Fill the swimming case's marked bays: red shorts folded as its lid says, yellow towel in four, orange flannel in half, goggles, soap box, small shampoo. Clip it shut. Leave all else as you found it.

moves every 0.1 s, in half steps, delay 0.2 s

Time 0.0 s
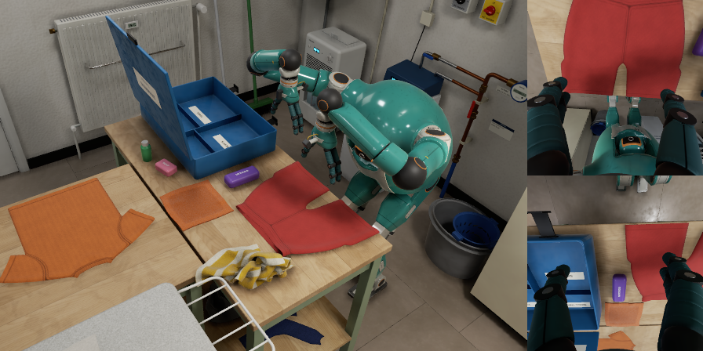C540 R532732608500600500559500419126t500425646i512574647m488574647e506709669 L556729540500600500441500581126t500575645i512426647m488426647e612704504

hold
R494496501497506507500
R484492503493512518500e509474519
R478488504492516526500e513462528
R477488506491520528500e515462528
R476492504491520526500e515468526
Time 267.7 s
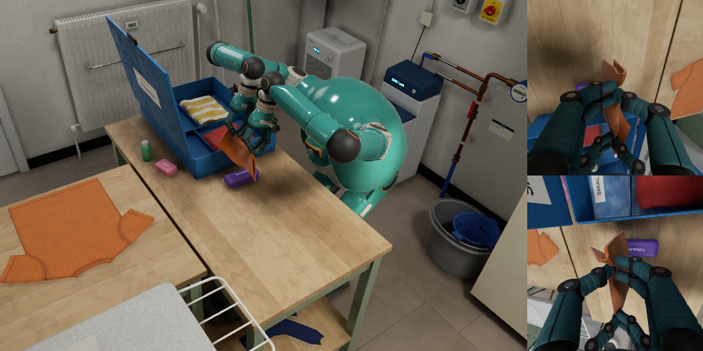C540 R488730581476596485581528551000t500493643i512507644m488506644e469693655 L503729558477596486419473448000t500504642i512495644m488494644e565689511

hold
B500499500
B500496500
B499493500
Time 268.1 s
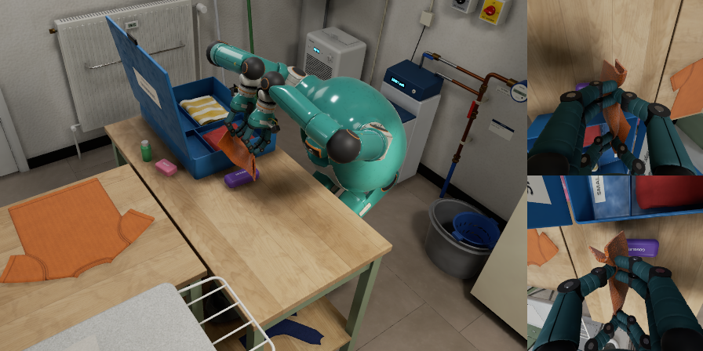C540 R488730581476596485581528551000t500493643i512507644m488506644e469693654 L503729558477596486419473448000t500504642i512495644m488494644e565689511

B498490500
L500500502498500500500 B498488501
B498485501
B498483501
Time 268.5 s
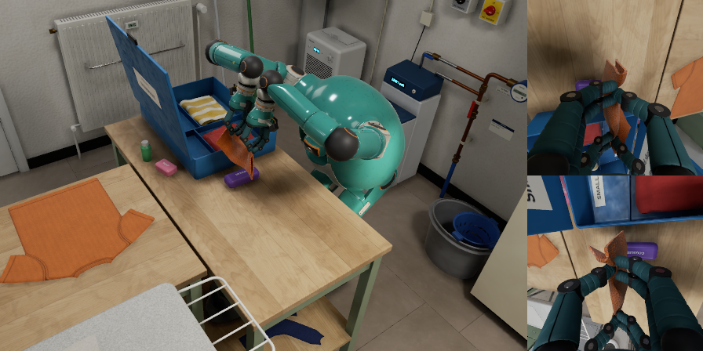C540 R486730585476596485581528551000t500493643i512507644m488506644e468693658 L501729562477596485419472448000t500504642i512495644m488494644e564689515

R498500502 B497480501
B497478501
B497475501
B496473501
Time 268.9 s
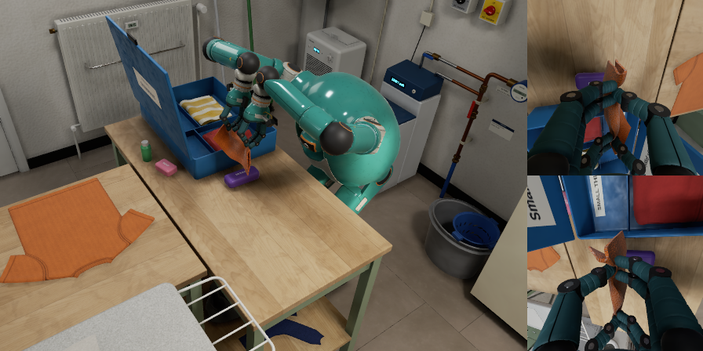C540 R483730592477596485581528552000t500493643i512507644m488506644e464693665 L498729569477596485419472448000t500504642i512495644m488494644e560689523

L498500500 B496471501
B496470501
B495468501
B495466501
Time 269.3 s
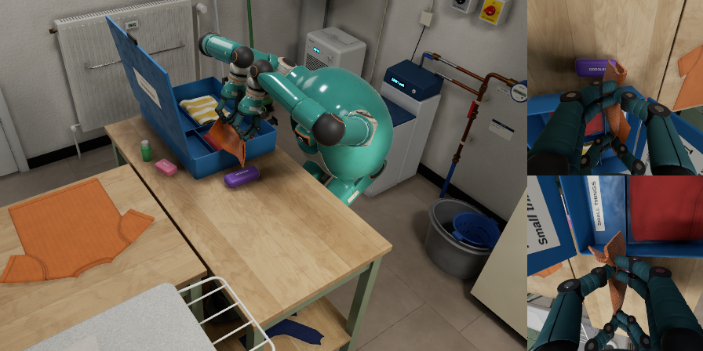C540 R478730603477596485581528552000t500493643i512507644m488506644e459693676 L493729580477596485419472448000t500504642i512495644m488494644e555689534

B495464501
B495463502
B495462502
B495462502
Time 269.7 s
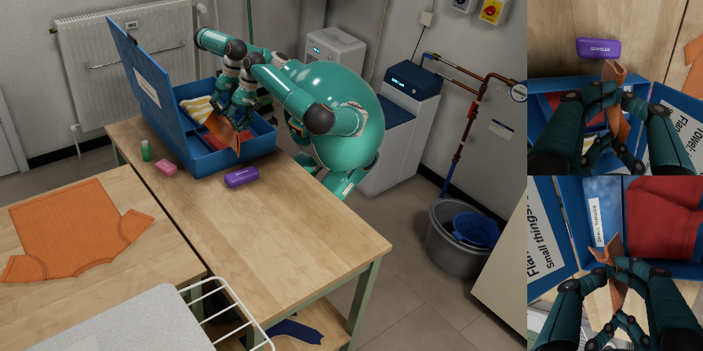C540 R471730618477596485581528552000t500493643i512507644m488506644e452693690 L486729595477596485420472447000t500504642i512495644m488494644e549689548

B494461501
B494460501
B494460501
B495459502
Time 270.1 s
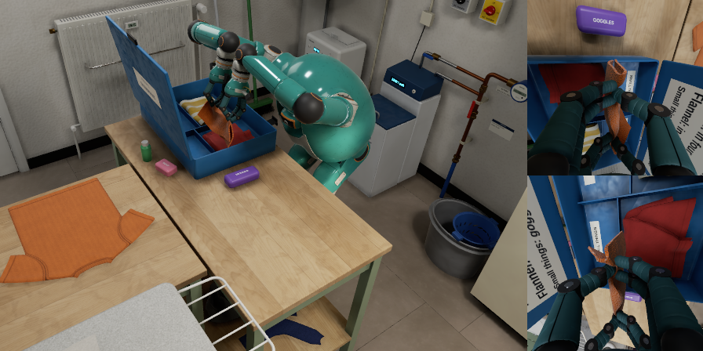C540 R464730634477596485580528553000t500493643i512507644m488506644e445693704 L479729610477596485420472447000t500504642i512495644m488494644e543689563

B495459502
B494460502
B494460501
B494461501
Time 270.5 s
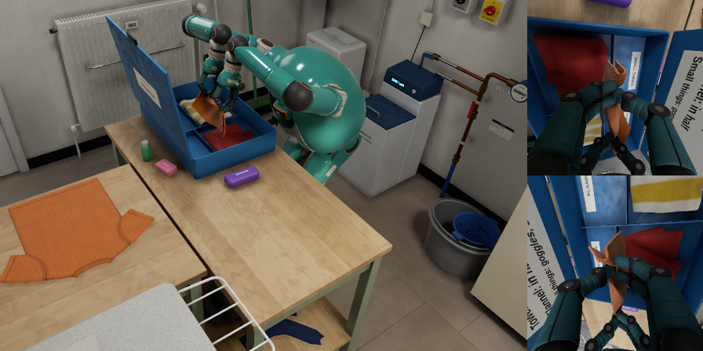C540 R457730647477596485580528553000t500493643i512507644m488506644e437693720 L473729623477596485420472447000t500504642i512495644m488494644e536689579

B495462502
B495463502
B495464502
B495465501
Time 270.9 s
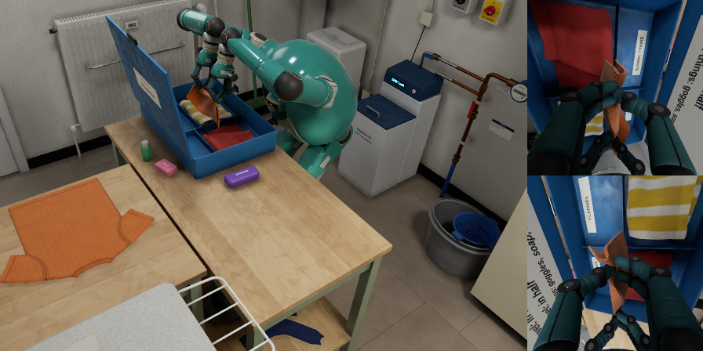C540 R450730661477596485580528553000t500493643i512507644m488506644e430693734 L466729638477596485420472446000t500504642i512495644m488494644e529689593

B495466501
B496468501
B496470501
B496472501
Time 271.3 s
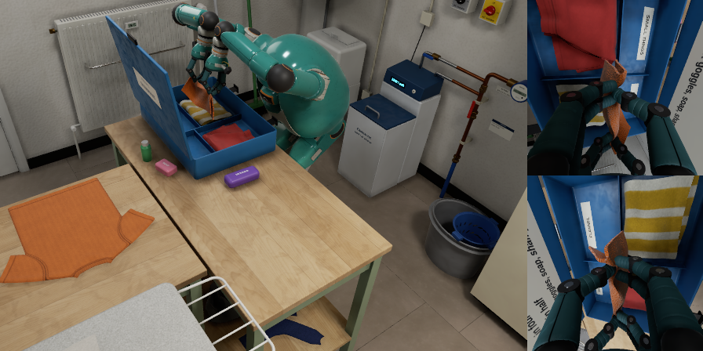C540 R443730676477596485580528554000t500493643i512507644m488506644e423693747 L459729653477596484420472446000t500504642i512495644m488494644e523689607

B496475501
B497477501
B497479501
B497481501
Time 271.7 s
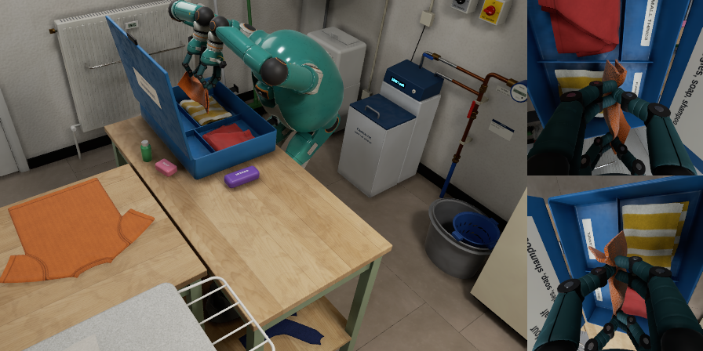C540 R439730684477596484580528554000t500493643i512507644m488506644e418693757 L455729661477596484421472446000t500504642i512495644m488494644e518689617

B498484501
B498486501
B499489500
B499492500
